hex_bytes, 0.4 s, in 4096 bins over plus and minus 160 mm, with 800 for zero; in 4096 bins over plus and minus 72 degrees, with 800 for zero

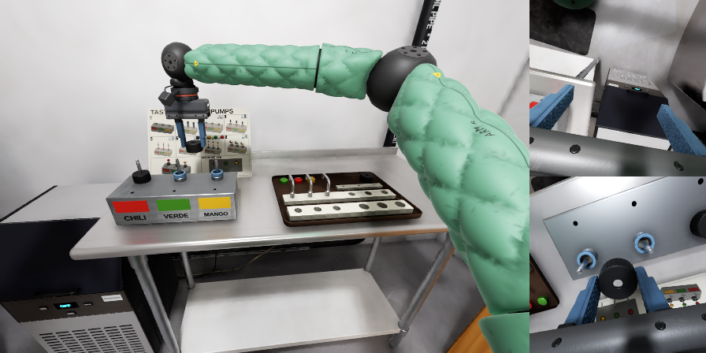R -211 195 594, 0 100 0, -100 0 -2, 46. L -551 143 277, 0 100 0, -99 0 -10, 110. Base. Head -6 27. Camera 1343, 0 46 89, 100 -1 0

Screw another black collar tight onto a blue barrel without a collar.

889A2085E802805692AAC7FE7FC7FF800800800000800800800800800
